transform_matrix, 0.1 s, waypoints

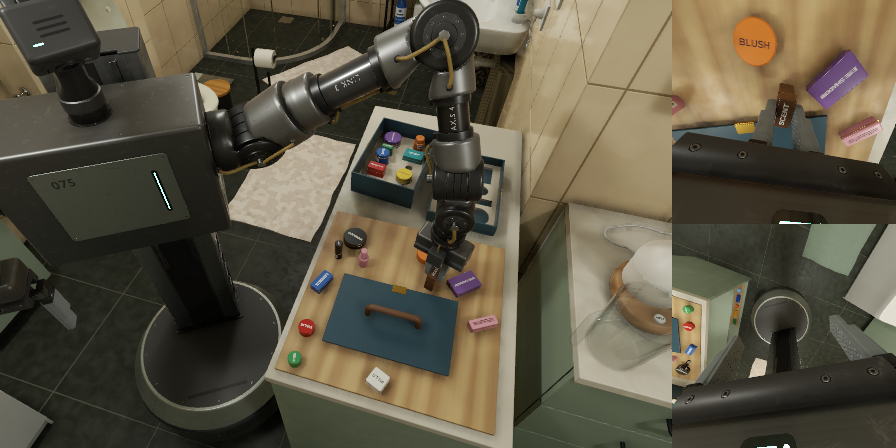R 371 -109 330, 0 0 -100, 0 -100 0, 110. L 289 592 60, 0 0 -100, 79 61 0, 21. Camera 741 224 868, -62 18 -77, 28 96 0
right matrix: 1.000 0.000 0.000 0.371 0.000 -1.000 0.000 -0.109 0.000 0.000 -1.000 0.330; gripper: 0.110
left matrix: -0.607 0.795 0.001 0.289 0.795 0.607 -0.001 0.592 -0.002 0.000 -1.000 0.060; gripper: 0.021

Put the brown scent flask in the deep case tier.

right matrix: 1.000 -0.007 0.000 0.371 -0.007 -1.000 0.000 -0.110 0.000 0.000 -1.000 0.330
left matrix: -0.606 0.795 0.001 0.290 0.795 0.606 -0.001 0.592 -0.002 0.000 -1.000 0.071; gripper: 0.000
